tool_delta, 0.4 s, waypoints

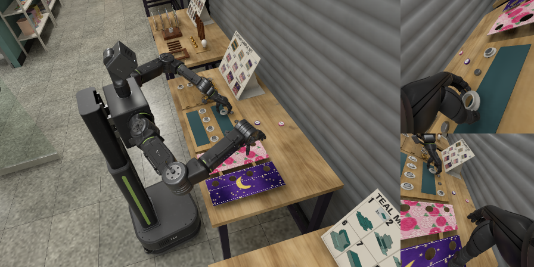R 115 868 784, 0 100 0, 52 0 85, 81, tips 13 -10 103, 18 89 104, 3 89 105, -11 90 102, -24 88 86. L 7 1031 1216, 1 100 0, -98 1 17, 42, tips 13 -12 105, 20 -67 105, 5 -66 105, -8 -34 54, -17 -34 48. Base. Camera 1065, -9 70 71, 99 13 0

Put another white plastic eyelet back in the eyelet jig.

R500500500 L546428503501500506485t500496499i500501500m500502500r500500499l500500499
